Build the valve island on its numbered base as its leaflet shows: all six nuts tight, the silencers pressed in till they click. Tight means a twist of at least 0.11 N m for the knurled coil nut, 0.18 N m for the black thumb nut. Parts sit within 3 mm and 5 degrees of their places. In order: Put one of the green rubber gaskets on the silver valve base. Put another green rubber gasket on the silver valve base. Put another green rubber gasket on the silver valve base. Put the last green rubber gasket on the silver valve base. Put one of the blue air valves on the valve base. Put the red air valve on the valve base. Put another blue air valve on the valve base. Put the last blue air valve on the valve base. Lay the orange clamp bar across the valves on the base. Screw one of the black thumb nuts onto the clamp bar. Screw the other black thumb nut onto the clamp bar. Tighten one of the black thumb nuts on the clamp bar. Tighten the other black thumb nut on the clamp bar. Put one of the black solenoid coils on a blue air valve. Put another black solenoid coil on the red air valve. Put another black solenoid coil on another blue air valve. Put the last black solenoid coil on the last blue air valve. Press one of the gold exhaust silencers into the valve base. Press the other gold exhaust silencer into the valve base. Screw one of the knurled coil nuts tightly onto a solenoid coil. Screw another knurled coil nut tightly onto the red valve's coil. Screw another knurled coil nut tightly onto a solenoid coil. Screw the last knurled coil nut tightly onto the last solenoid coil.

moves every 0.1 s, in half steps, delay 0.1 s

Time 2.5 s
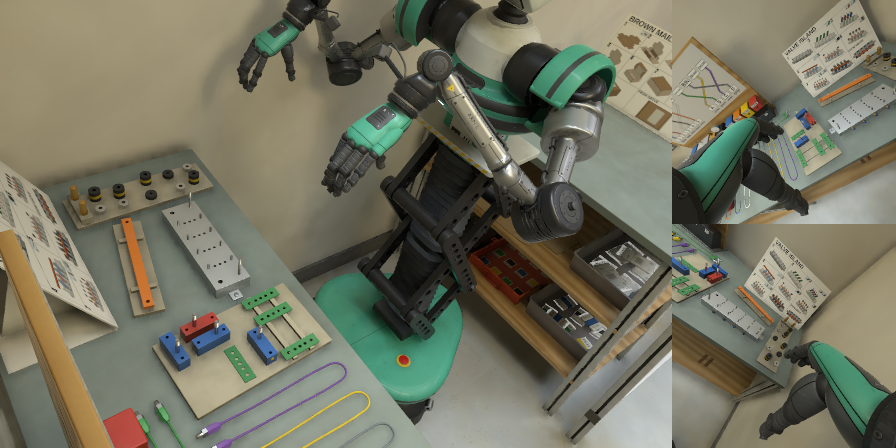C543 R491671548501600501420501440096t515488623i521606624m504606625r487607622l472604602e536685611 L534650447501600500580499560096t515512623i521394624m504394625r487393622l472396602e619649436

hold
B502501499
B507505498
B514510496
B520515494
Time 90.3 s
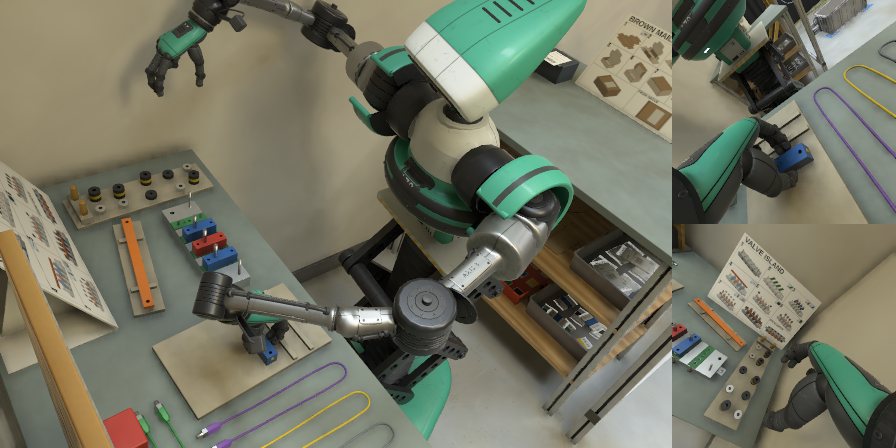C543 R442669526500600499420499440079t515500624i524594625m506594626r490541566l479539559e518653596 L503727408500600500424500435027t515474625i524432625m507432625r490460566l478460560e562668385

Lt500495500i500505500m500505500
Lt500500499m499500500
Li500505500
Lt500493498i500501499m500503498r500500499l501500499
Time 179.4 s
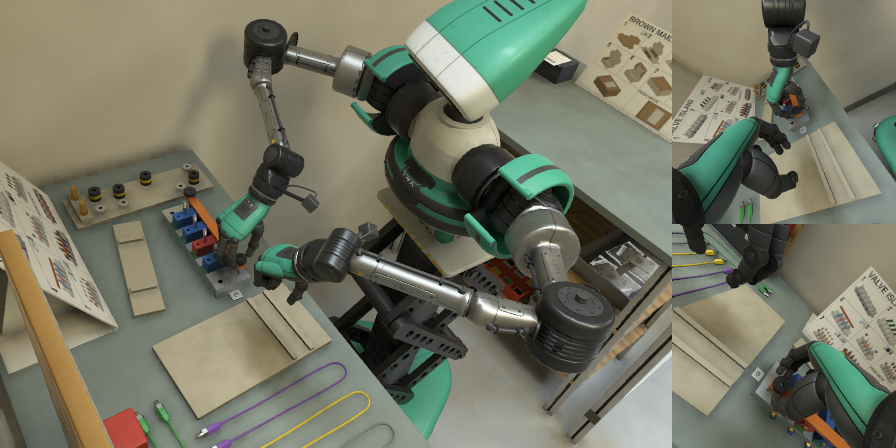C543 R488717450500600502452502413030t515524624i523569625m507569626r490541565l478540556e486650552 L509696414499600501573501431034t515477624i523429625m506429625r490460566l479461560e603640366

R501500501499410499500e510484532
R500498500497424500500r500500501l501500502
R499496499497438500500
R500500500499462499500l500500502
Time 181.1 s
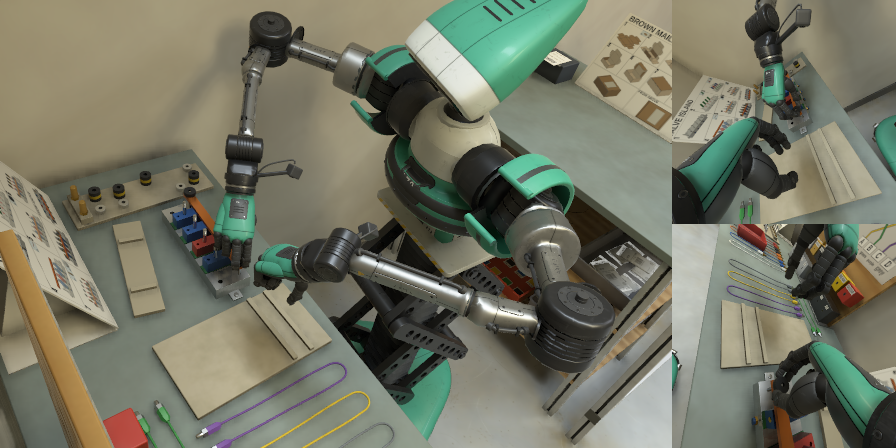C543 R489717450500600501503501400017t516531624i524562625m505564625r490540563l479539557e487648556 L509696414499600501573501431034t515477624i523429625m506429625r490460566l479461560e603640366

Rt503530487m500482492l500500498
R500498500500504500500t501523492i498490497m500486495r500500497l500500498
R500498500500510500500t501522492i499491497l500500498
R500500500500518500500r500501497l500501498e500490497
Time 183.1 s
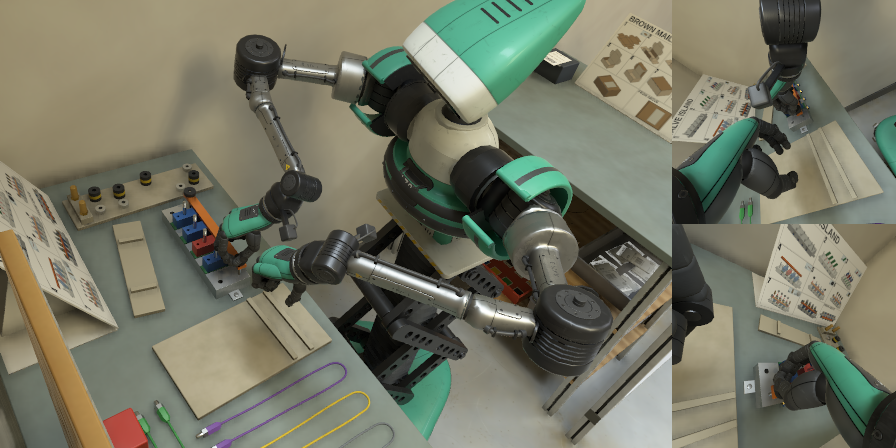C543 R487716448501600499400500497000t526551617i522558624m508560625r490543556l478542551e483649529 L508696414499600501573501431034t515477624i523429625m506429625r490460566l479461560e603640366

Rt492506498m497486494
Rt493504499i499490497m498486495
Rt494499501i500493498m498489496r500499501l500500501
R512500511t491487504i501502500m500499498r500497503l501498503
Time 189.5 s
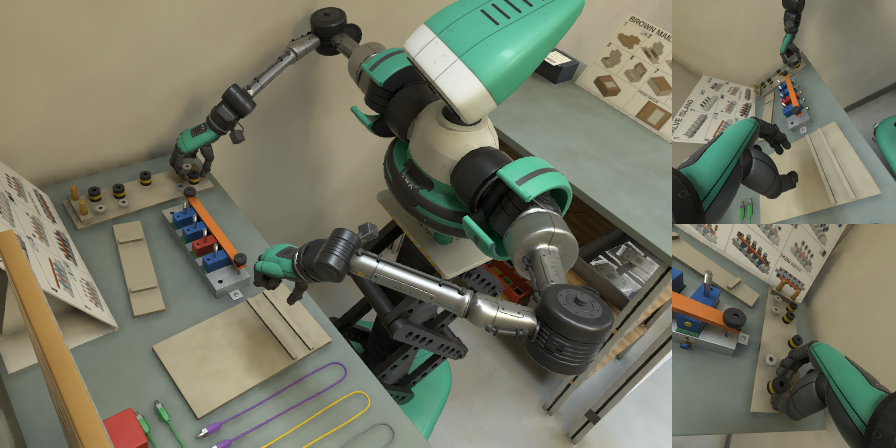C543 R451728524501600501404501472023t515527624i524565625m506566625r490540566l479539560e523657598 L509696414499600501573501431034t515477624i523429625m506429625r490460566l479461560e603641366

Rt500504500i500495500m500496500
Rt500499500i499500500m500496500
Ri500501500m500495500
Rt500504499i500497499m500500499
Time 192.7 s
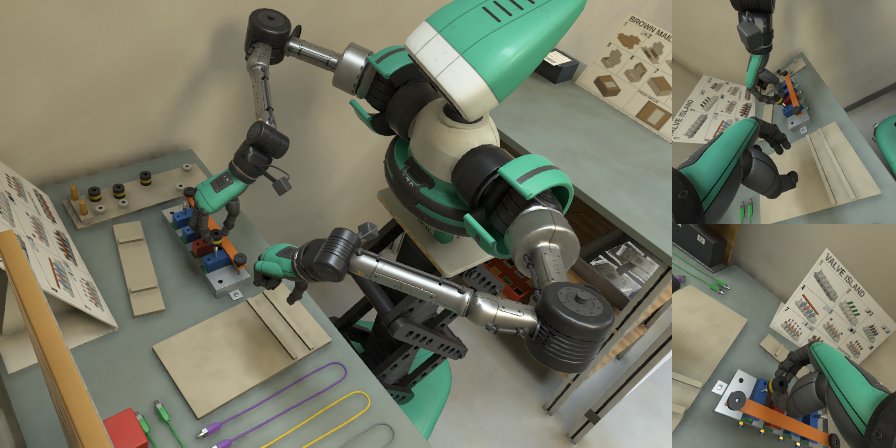C543 R475705454500600501415501448018t515529624i524562626m506562625r490543556l478542551e486644551 L509695414499600501573501431034t515477624i523429625m506429625r490460566l479461560e603640366

hold
hold
hold
R501500501499500499500
R501504501
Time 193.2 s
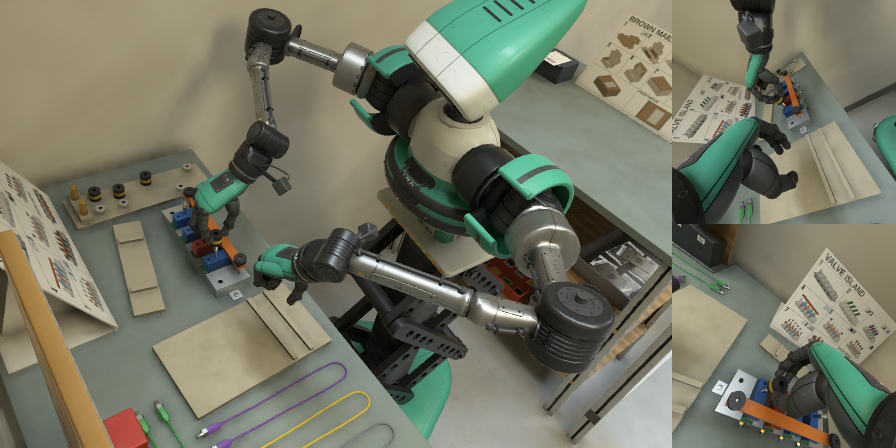C543 R475705454500600501415501448018t515529624i524562626m506562625r489543556l478542551e486644551 L509696414499600501573501431034t515477624i523429625m506429625r490460566l479461560e603640366

R499512501497500500500
R499520501497500500500
R500526500
R500530500
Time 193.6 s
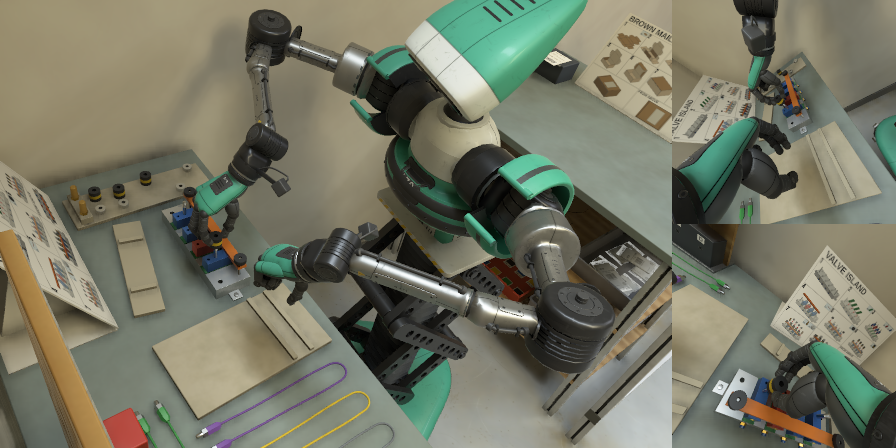C543 R474709454501600499415501448018t515529624i524562626m506562625r489543556l478542551e486646552 L509696414499600501573501431034t515477624i523429625m506429625r490460566l479461560e603640366

R500532500
R500530500
R500526500
R500518500
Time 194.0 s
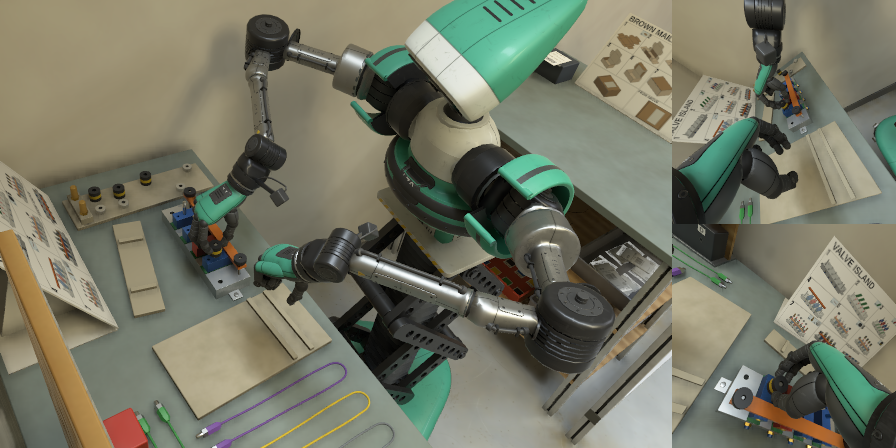C543 R474715454501600500415501448018t515529624i524562626m506562625r489543556l478542551e486649551 L509696414499600501573501431034t515477624i523429625m506429625r490460566l479461560e603640366

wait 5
Rt500504499i500497499m500499500
Rt500499500i500499500m500499500
Ri500501500m500501500
Rt500499500i500502500m500502500
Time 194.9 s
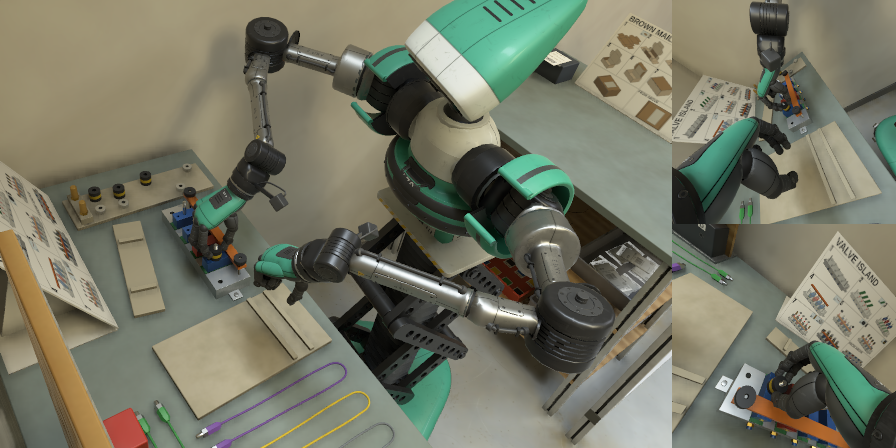C543 R474716454501600499415500448021t515527625i524563626m506562625r489543556l478542551e486650551 L509696414499600501573501431034t515477624i523429625m506429625r490460566l479461560e603640366

Rt500498500i500503500m500503500
Rt500497500i500503500m500503500
Rt500494500i500507500m500507500r500498503l500498503
Rt500496500r500499504l500499503
Rt500498500r500498506l501498506
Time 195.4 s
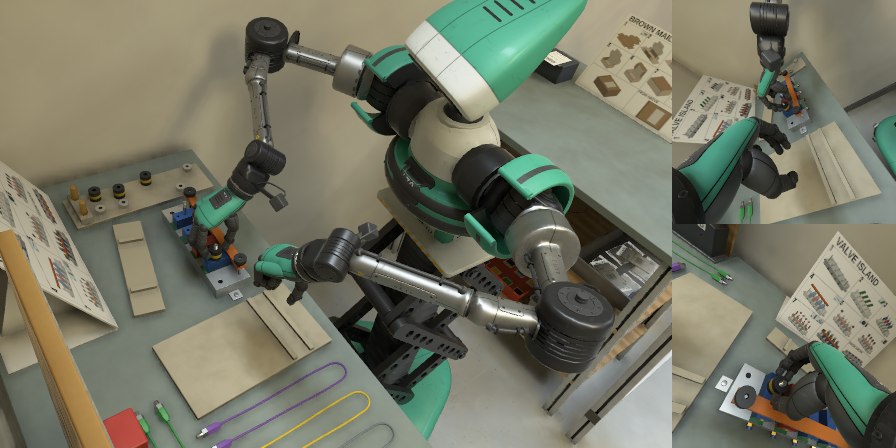C543 R474716454501600499415501448031t515523625i524569626m506568625r490542558l478541552e486650551 L509696414499600501573501431034t515477624i523429625m506429625r490460566l479461560e603640366

R500496500r500500504l501500503
R501488501r500501503l500500503
R500480503r500500502l500500502
R491470511
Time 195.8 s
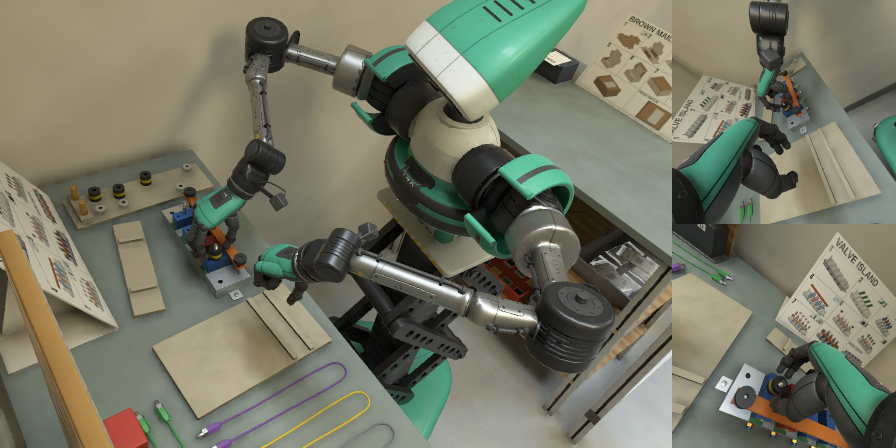C543 R474714454501600499415501448034t515522625i524571626m506571625r490542563l478540557e486649552 L509696414499600501573501431034t515477624i523429625m506429625r490460566l479461560e603640366

R477464526
R456472553500502500500r500499501l501500501e518488556
R436486576e527496572
R424498592501504499500r500499501
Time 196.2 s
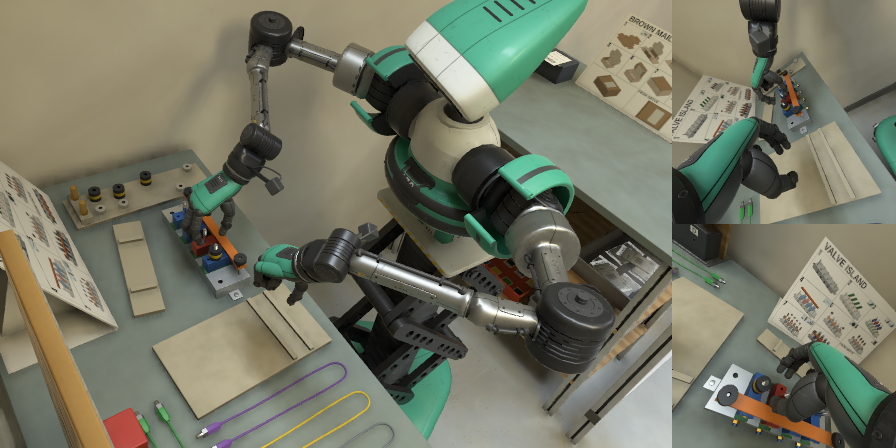C543 R468709461501600499414500448034t515522625i524571626m506571625r490541565l479540559e489647562 L509696414499600501573501431034t515477624i523429625m506429625r490460566l479461560e603640366

R419500599r500500501l500499501
R417504602500504500500
R417502599500504500500
R417502599501506501500
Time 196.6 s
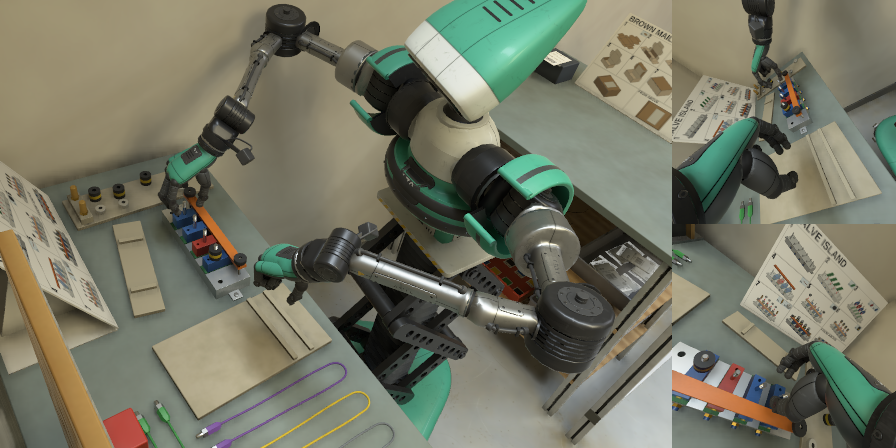C543 R452710481501600499413501450034t515522625i524571626m506571625r490540566l478539560e498651577 L509696414499600501573501431034t515477624i523429625m506429625r490460566l479461560e603640366

R417504599
R418504600500504500500
R419504599500504500500
R423506593501504501500
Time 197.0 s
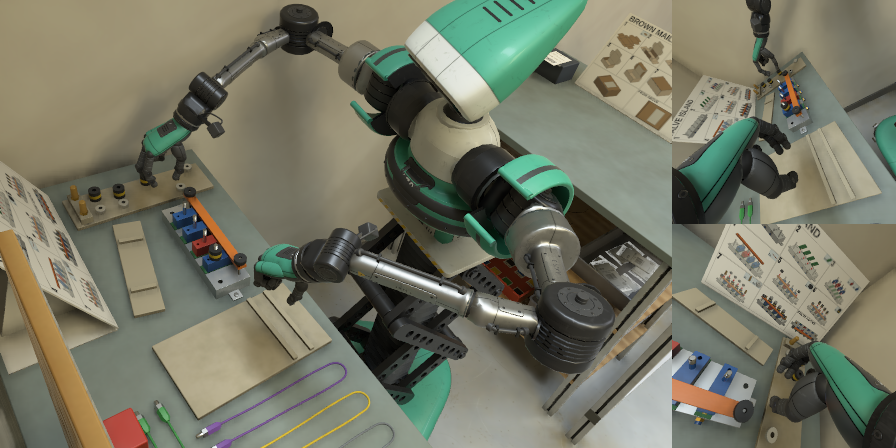C543 R434711504501600500412501453034t515522625i524571626m506571625r490540566l478539560e505653585 L509696414499600501573501431034t515477624i523429625m506429625r490460566l479461560e603640366

R432514583503504500500
R452528557
R473540532
R489538512
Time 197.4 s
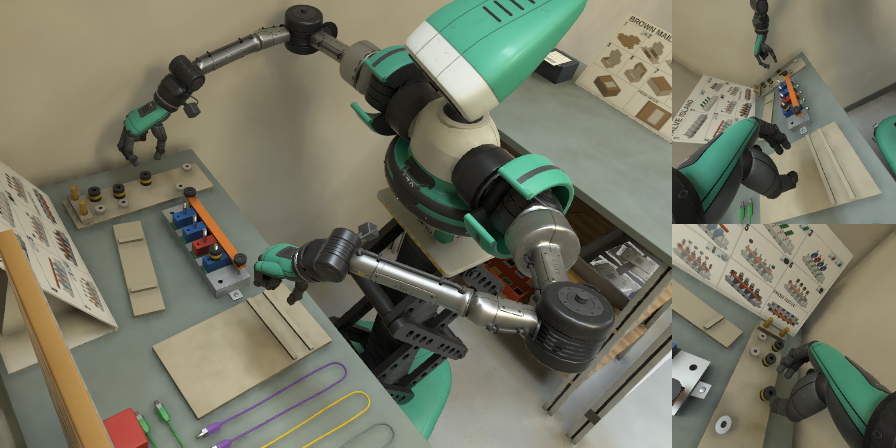C543 R424715517502600501411502455034t515522625i524571626m506571625r490540566l478539560e505654586 L509696414499600501573501431034t515477624i523429625m506429625r490460566l479461560e603640366

R498528504
R501514499
hold
hold
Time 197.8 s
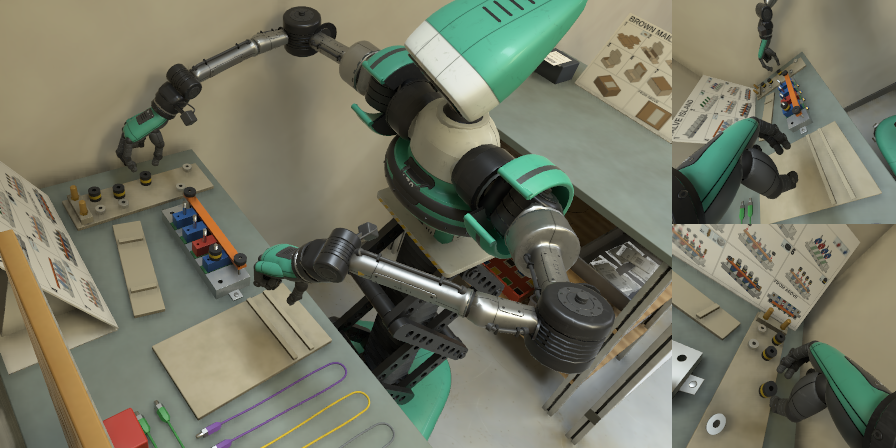C543 R423720517502600501411502455034t515522625i524571626m506571625r490540566l478539560e505655585 L509696414499600501573501431034t515477624i523429625m506429625r490460566l479461560e603640366

hold
hold
R500508500
R500518500499502501500
R501532499
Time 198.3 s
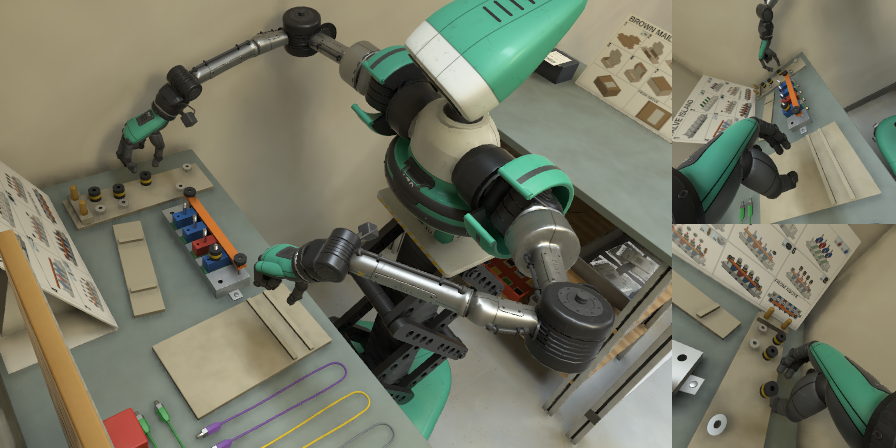C543 R423722517501600501411501455034t515522625i524571626m506571625r490540566l478539560e505655585 L509696414499600501573501431034t515477624i523429625m506429625r490460566l479461560e603640366

R501536499
R500532500
R500520500
R501510501
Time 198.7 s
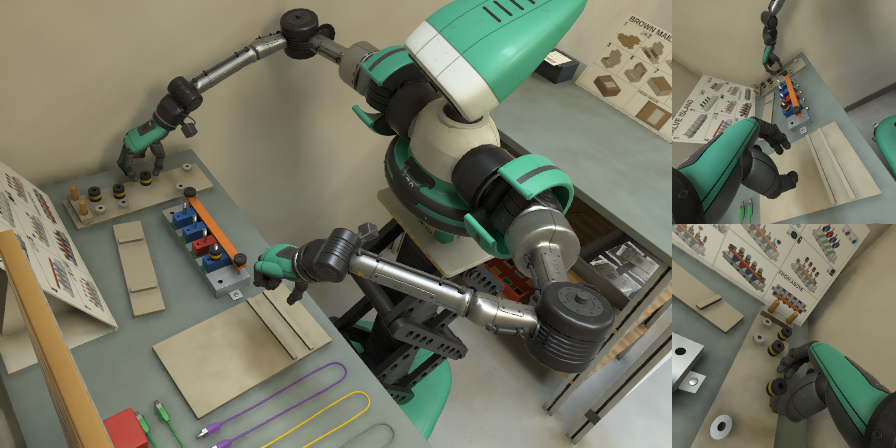C543 R423728517501600500410501455034t515522625i524571626m506571625r490540566l478539560e504656584 L509696414499600501573501431034t515477624i523429625m506429625r490460566l479461560e603640366

hold
hold
hold
Rt500504500i499496500m500498501
Rt500506500i499494500m500496501
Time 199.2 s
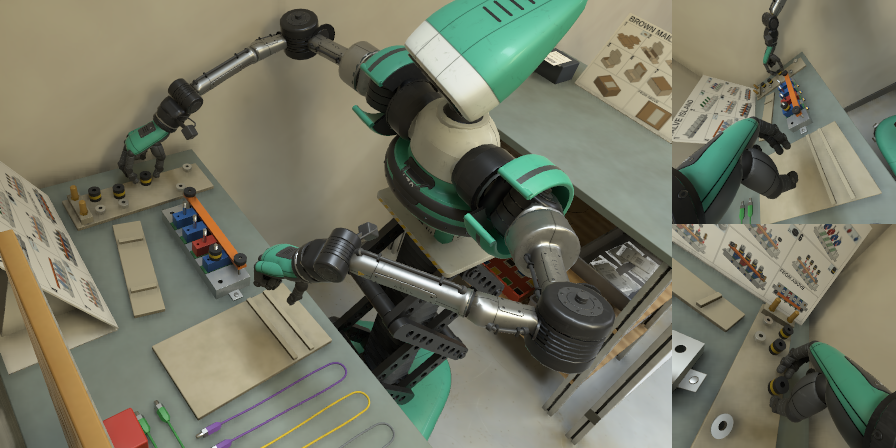C543 R423728517501600500410501455033t515522625i524571626m506570625r490540566l478539560e504656584 L509696414499600501573501431034t515477624i523429625m506429625r490460566l479461560e603640366

Rt500506500i500494500m500495500
Rt500505500i500494500m500494500
Rt500505500i500494500m500494500
Rt500505500i500494500m500495500
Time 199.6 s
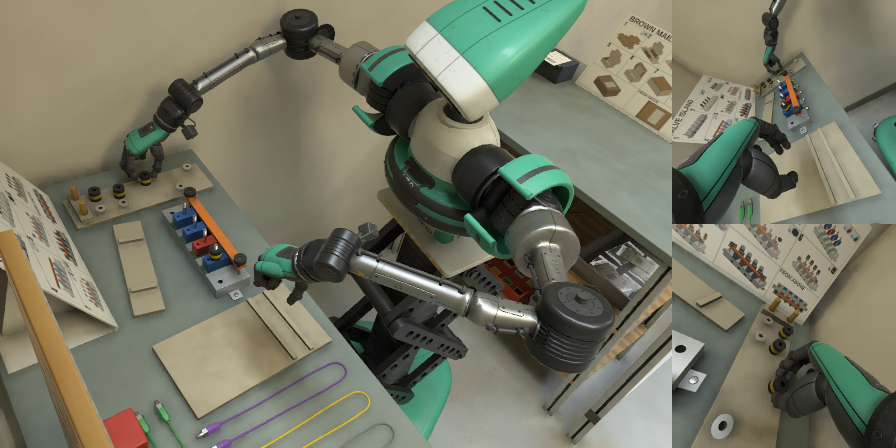C543 R423728517501600500410501455020t515528625i524563626m506564626r490540566l478539560e504656584 L509696414499600501573501431034t515477624i523429625m506429625r490460566l479461560e603640366

Rt500503499i500498499m500498499
Rt501507498i499497499m500497498r500500499l501500499
Rt501512496i499496498m500496497r500500497l501500497
Rt501513496i499495498m500495497
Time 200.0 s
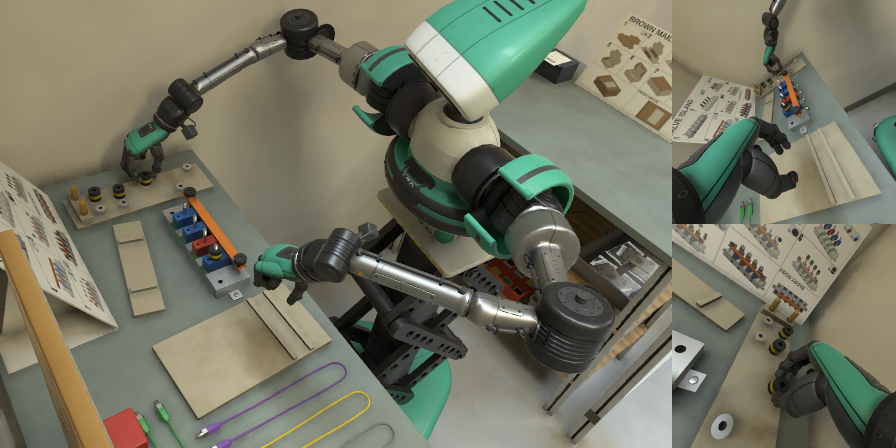C543 R423728517501600500410501456018t515530624i524563626m506564625r490540564l479539558e504656584 L509696414499600501573501431034t515477624i523429625m506429625r490460566l479461560e603640366

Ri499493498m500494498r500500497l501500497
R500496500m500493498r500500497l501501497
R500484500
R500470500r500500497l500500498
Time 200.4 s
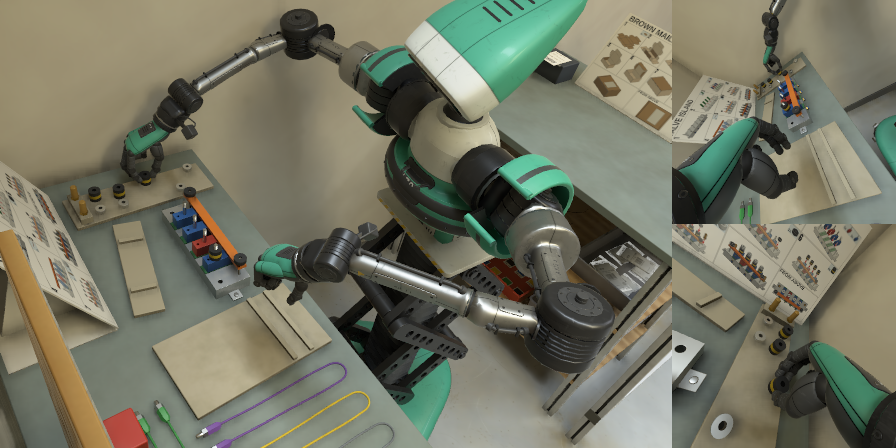C543 R423727517501600500410501455018t515530624i524562626m506563625r490540561l479540555e504656585 L509696414499600501573501431034t515477624i523429625m506429625r490460566l479461560e603640366

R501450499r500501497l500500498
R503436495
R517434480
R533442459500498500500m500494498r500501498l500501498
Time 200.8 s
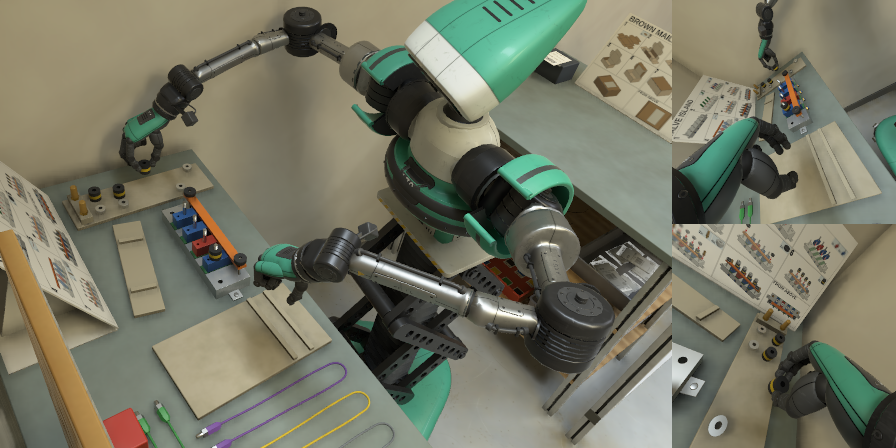C543 R425715515501600500410501455017t515530624i524562626m506563625r490541558l479540553e506654586 L509696414499600501573501431034t515477624i523429625m506429625r490460566l479461560e603640366

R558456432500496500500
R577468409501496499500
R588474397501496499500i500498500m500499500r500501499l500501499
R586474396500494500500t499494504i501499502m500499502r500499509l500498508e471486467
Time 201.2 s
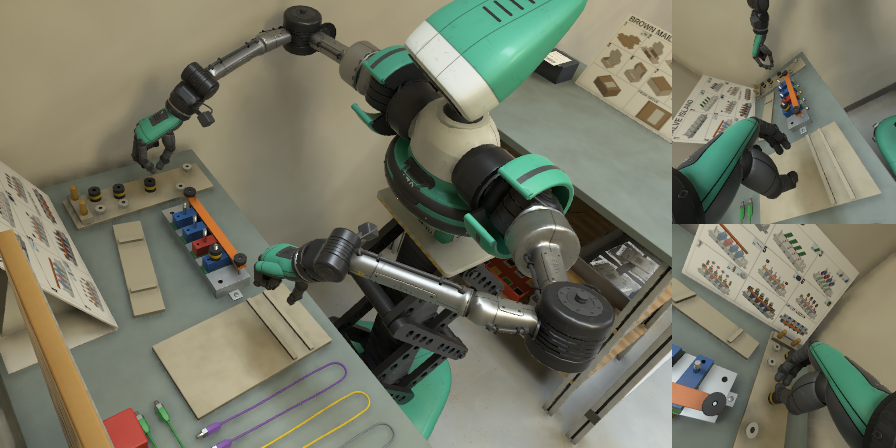C543 R438708499501600501412501453000t516541621i523555624m506557623r490542556l478541551e503653584 L509696414499600501573501431034t515477624i523429625m506429625r490460566l479461560e603640366

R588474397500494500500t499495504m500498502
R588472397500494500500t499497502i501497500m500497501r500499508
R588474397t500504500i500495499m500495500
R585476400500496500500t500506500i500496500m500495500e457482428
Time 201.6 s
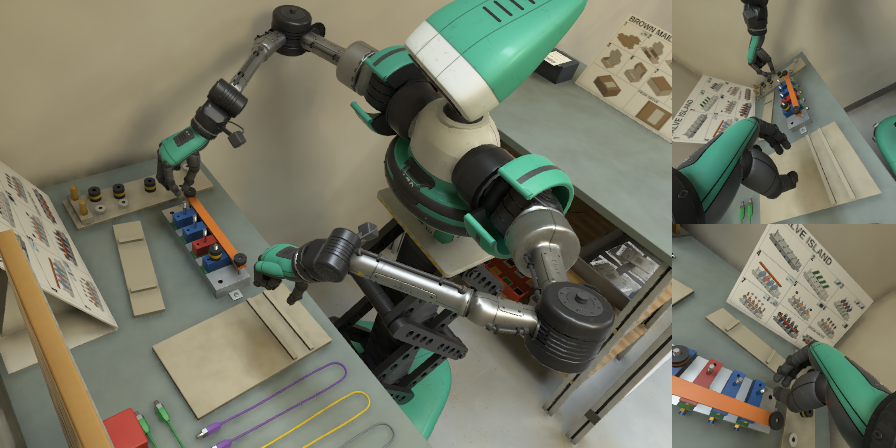C543 R455703478500600501413500450001t515537624i524553625m506554625r490540566l478539559e496651574 L509696414499600501573501431034t515477624i523429625m506429625r490460566l479461560e603640366

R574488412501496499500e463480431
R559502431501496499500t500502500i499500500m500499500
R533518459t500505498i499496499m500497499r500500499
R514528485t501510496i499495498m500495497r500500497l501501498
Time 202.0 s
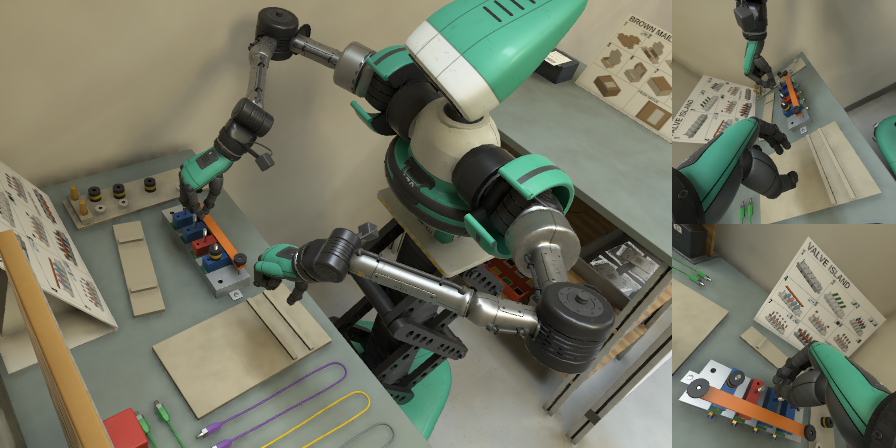C543 R467704463500600502414501448000t515541624i524551626m506551625r490540565l478539559e489648562 L509696414499600501573501431034t515477624i523429625m506429625r490460566l479461560e603640366

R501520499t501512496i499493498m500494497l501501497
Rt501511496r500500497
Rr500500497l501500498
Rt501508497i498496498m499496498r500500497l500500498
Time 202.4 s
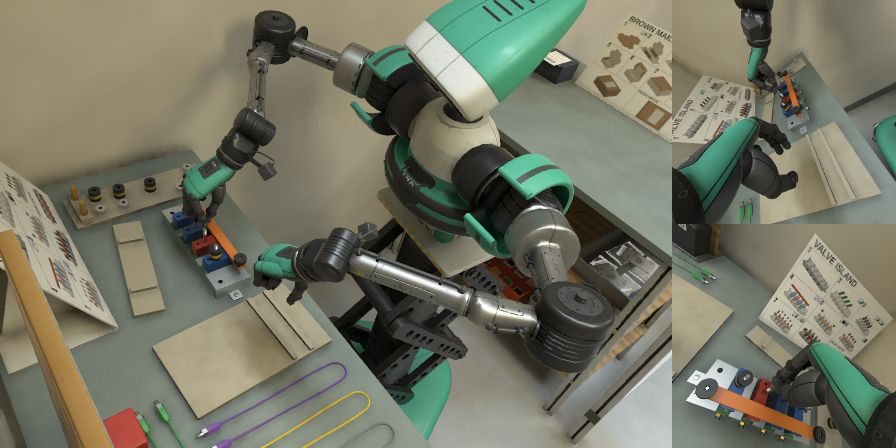C543 R467706463501600501414501448000t515543624i524549625m507550625r490540562l479540556e489649561 L509696414499600501573501431034t515477624i523429625m506429625r490460566l479461560e603640366

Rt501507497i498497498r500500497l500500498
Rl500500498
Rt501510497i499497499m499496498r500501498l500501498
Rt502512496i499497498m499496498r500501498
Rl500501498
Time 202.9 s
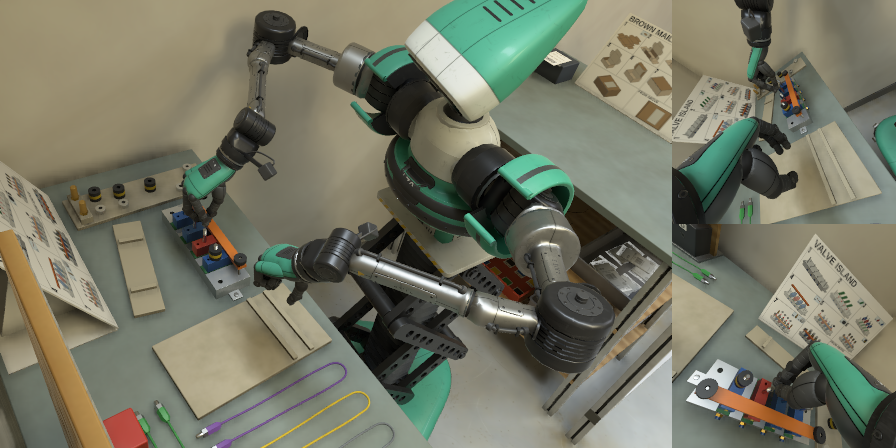C543 R467706463501600501414501448000t514542624i523548625m505549625r491541558l479541552e489649561 L509696414499600501573501431034t515477624i523429625m506429625r490460566l479461560e603640366

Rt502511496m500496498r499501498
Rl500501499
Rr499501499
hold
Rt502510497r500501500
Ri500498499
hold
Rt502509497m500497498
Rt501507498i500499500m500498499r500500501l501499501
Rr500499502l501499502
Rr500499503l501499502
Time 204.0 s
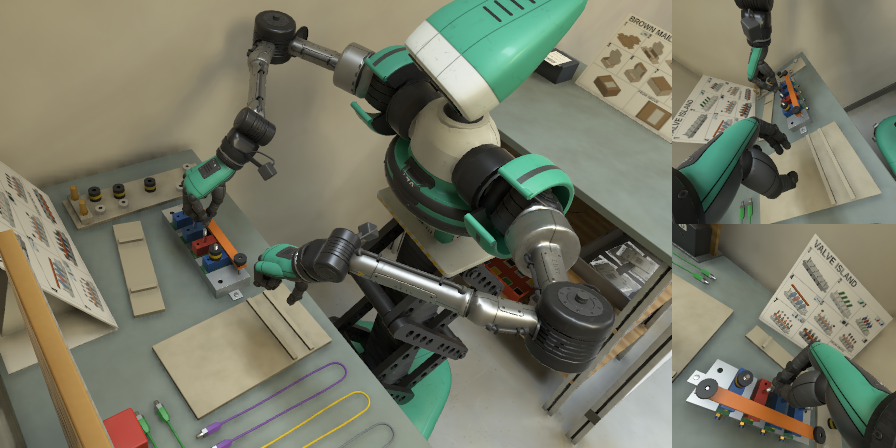C543 R467706463501600501414501448000t515542624i524549625m506550625r490542558l479541552e489649561 L509696414499600501573501431034t515477624i523429625m506429625r490460566l479461560e603640366

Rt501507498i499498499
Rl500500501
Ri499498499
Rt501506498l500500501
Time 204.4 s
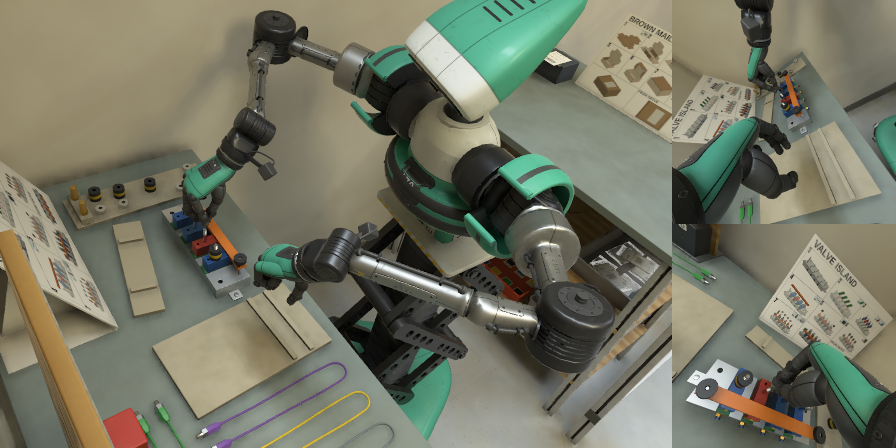C543 R467706463501600501414501448000t514541625i523548625m506550625r490542561l478540555e489649561 L509696414499600501573501431034t515477624i523429625m506429625r490460566l479461560e603640366

Rr500500501
hold
Rt501507498
hold
hold
Rr500499500
Rl501500501
hold
Rr500500501
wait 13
R491502514t501504498i500503500m500500499
R476506530t501495499i502510501m500509500r500500502l500500501
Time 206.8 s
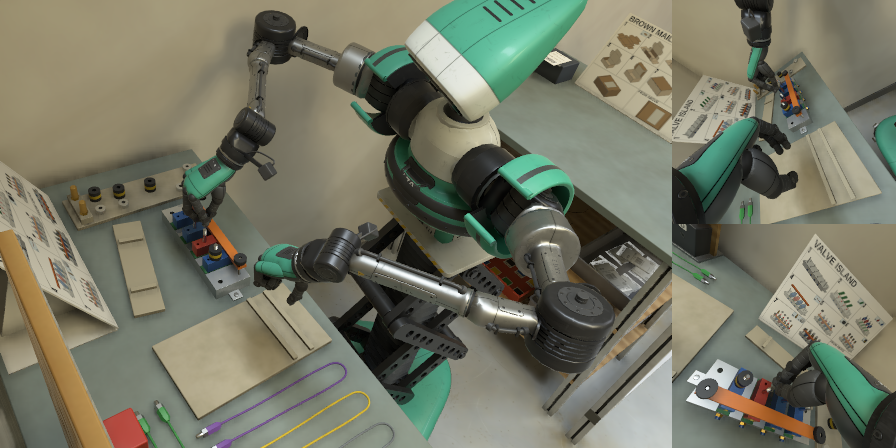C543 R466706465501600501414501448000t514541624i523549625m506551625r490541562l479540556e489649562 L509696414499600501573501431034t515477624i523429625m506429625r490460566l479461560e603640366

R453512555499502501500t501484500i501520501m500514500l500500502
R435516577500504500500t500481501i500516500m500516501r500500502
R421518592499504499500i499515500m500514501r500500502l500500502
R420518596499504499500t500493500r500500502
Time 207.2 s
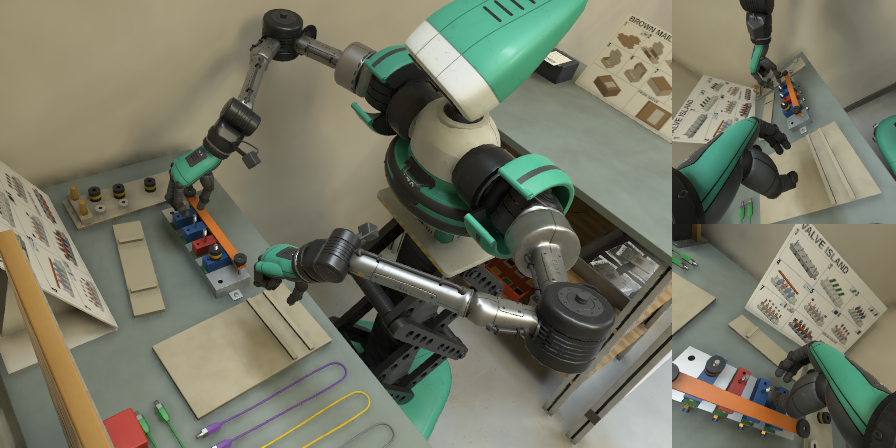C543 R453709480501600501413501450030t515524625i524569626m506569626r490541564l479540558e495652573 L509696414499600501573501431034t515477624i523429625m506429625r490460566l479461560e603640366

R418518597500506500500m500504500l500499501
R418518597r500499501
R420520596500504500500
R421520595499506501500l501500501
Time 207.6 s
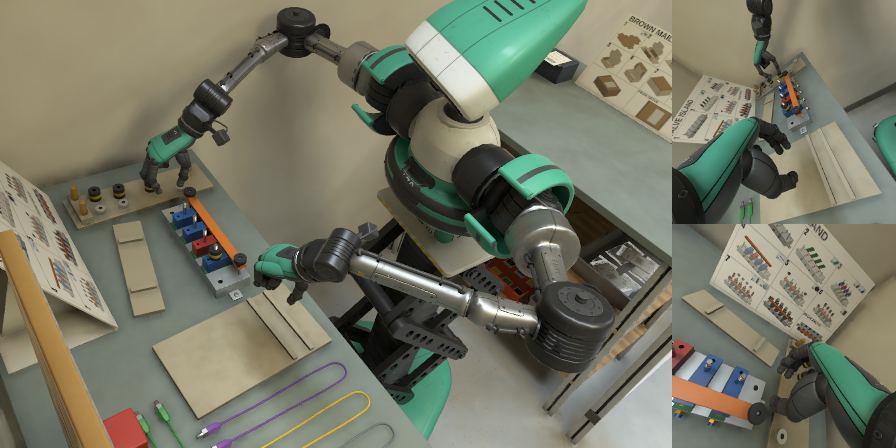C543 R437713500502600500412502453034t515522624i523571626m506571626r490540566l478539559e503654583 L509696414499600501573501431034t515477624i523429625m506429625r490460566l479461560e603640366

R430524581
R444528566500504500500
R468526539
R485520519
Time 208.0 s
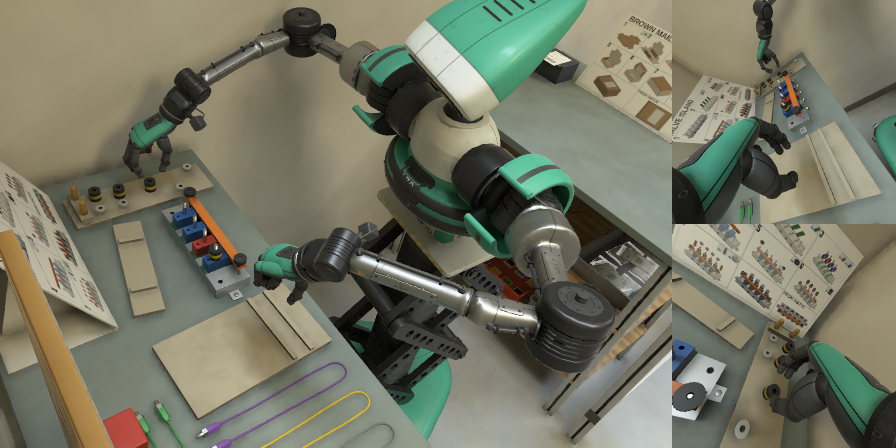C543 R428718512502600500411502455034t515522624i523571626m506571626r490540566l479539560e505655585 L509696414499600501573501431034t515477624i523429625m506429625r490460566l479461560e603640366

R496512504
hold
hold
R501498499
hold
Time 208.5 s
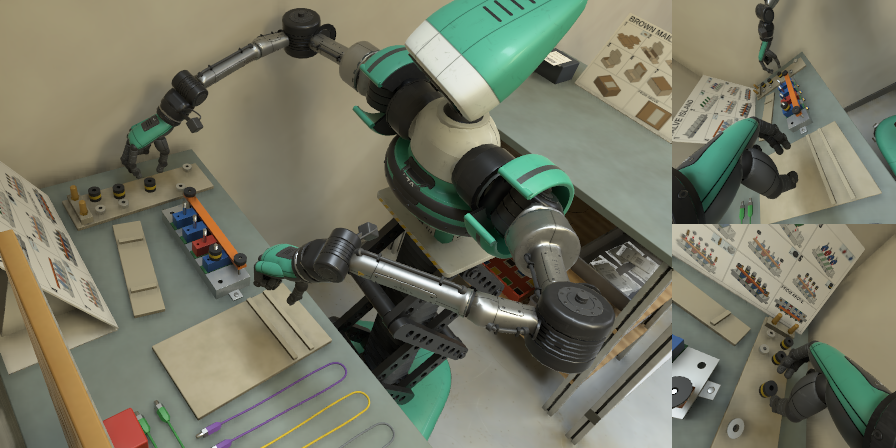C543 R427720512501600500411501455034t515522624i523571626m506571626r490540566l479539560e505655585 L509696414499600501573501431034t515477624i523429625m506429625r490460566l479461560e603640366

hold
hold
R501508499e497492500
R501520499
R500530497
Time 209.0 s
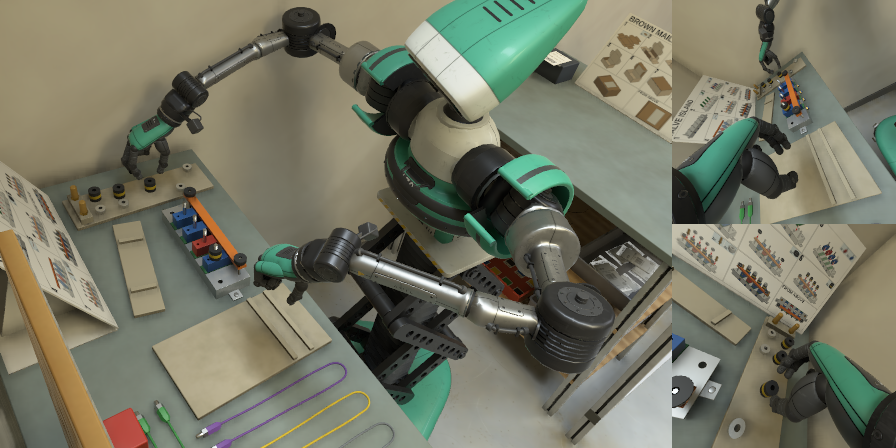C543 R427721512501600500411501455034t515522624i523571626m506571626r490540566l479539560e504655585 L509696414499600501573501431034t515477624i523429625m506429625r490460566l479461560e603640366

R500536500
R500530500501500501500
R501522501
R500510500
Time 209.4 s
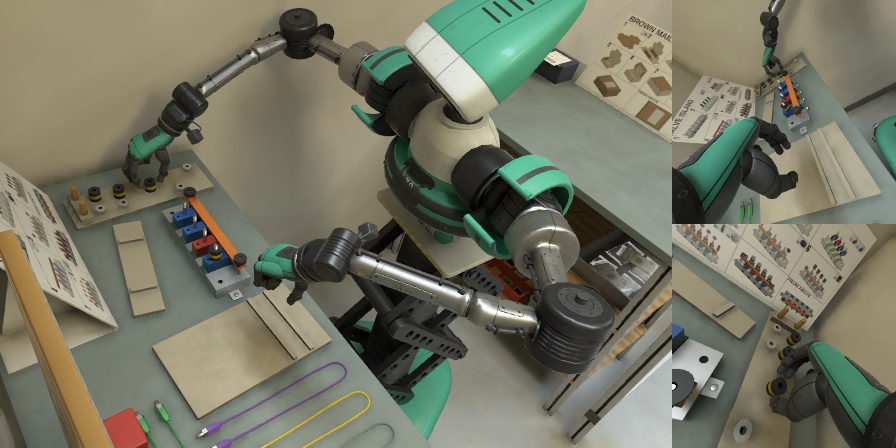C543 R427728512501600501411501455034t515522624i523571626m506571626r490540566l479539560e504656584 L509696414499600501573501431034t515477624i523429625m506429625r490460566l479461560e603640366

hold
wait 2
Rt500506500i500493500m500494500
hold
Ri500493500m500494500
